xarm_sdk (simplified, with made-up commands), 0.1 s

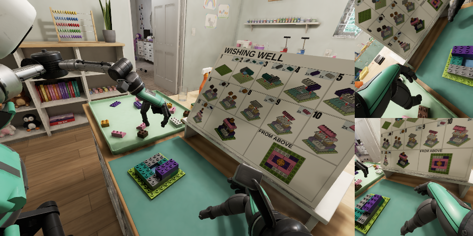R 462 -292 64, 0 70 -72, 100 0 0, 96, tips 15 -12 123, 21 106 124, 4 106 125, -13 107 122, -28 104 102. L 534 42 82, 0 0 -100, -80 60 0, 42, tips 15 -18 124, 24 -75 125, 6 -75 125, -10 -40 66, -21 -39 60. Camera 222 -382 393, 63 62 -48, 72 -70 4
right.set_servo_cartesian([462.5, -291.7, 63.9, -179.7, -44.3, 89.9])
right.set_gripper_position(850)
right.move_thumb(15.0, -12.0, 123.1)
right.move_index(21.1, 105.7, 124.2)
right.move_middle(4.0, 106.2, 125.3)
right.move_ring(-12.5, 106.7, 121.6)
right.move_little(-28.1, 104.4, 102.2)
left.set_servo_cartesian([534.3, 42.3, 82.5, 179.8, 0.0, -126.9])
left.set_gripper_position(370)
left.move_thumb(14.6, -18.4, 124.0)
left.move_index(23.8, -75.3, 125.4)
left.move_middle(6.0, -75.0, 125.0)
left.move_ring(-9.8, -39.9, 65.9)
left.move_little(-20.9, -38.7, 59.8)

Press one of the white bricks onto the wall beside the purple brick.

right.set_servo_cartesian([462.6, -291.7, 63.6, -179.7, -44.2, 89.8])
left.set_servo_cartesian([558.1, 62.4, 80.1, 179.8, -0.1, -118.4])
left.set_gripper_position(372)
left.move_thumb(14.8, -18.5, 124.1)
left.move_index(23.3, -75.4, 125.3)
left.move_middle(6.0, -75.1, 124.9)
left.move_ring(-9.8, -39.8, 65.8)
left.move_little(-20.7, -38.8, 59.9)
